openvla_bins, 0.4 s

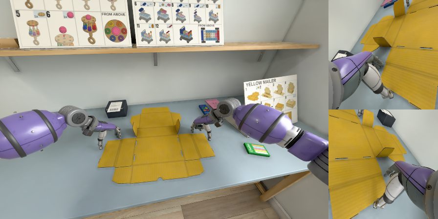R 197 137 598, 11 87 49, -71 -28 65, 57, tips 15 -2 124, 15 96 125, 6 43 74, -10 40 66. L -275 163 560, -9 88 47, -55 35 -75, 82, tips 15 2 125, 21 -96 126, 4 -95 125, -12 -97 122. Base. Head -6 35. Camera 479, 0 -81 -58

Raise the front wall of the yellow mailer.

128 130 126 128 128 128 152 128 128 128 128 128 128 128 128 128 128 128 128 128 130 126 128 128 128 225 128 128 128 128 128 128 128 127 128 128 128 128 128 128 128 128 128
